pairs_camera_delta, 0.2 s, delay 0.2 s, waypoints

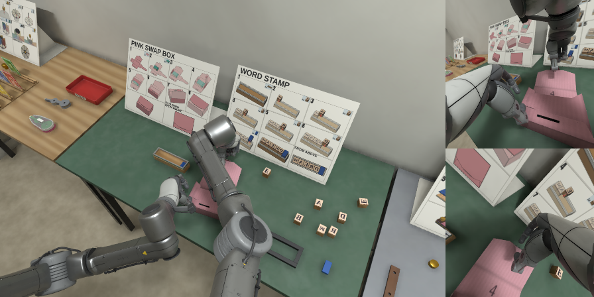R 10 41 1079, -3 78 62, 35 -58 74, 12, tips 16 29 123, 18 68 122, 7 47 80, -11 43 71. L -112 147 985, 38 30 88, 31 85 -42, 14, tips 16 -29 122, 18 -72 123, 7 -47 80, -11 -43 71. Base. Camera 918, -6 -61 -79

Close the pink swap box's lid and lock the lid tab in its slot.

R: position x=+2 y=+16 z=+21 rotation rx=+0.8 ry=+0.2 rz=-0.4 grip=+1 thumb thumb_x=+0 thumb_y=+0 thumb_z=+0 index index_x=-1 index_y=+4 index_z=+1 middle middle_x=+0 middle_y=+0 middle_z=+0 ring ring_x=+0 ring_y=+0 ring_z=+0 | L: position x=+0 y=+4 z=+7 rotation rx=+0.2 ry=-0.6 rz=+0.2 grip=+7 thumb thumb_x=-1 thumb_y=+7 thumb_z=+3 index index_x=+0 index_y=+0 index_z=+0 middle middle_x=+0 middle_y=+0 middle_z=+0 ring ring_x=+0 ring_y=+0 ring_z=+0 | base forward=+0 left=+0 turn_left=+0.0
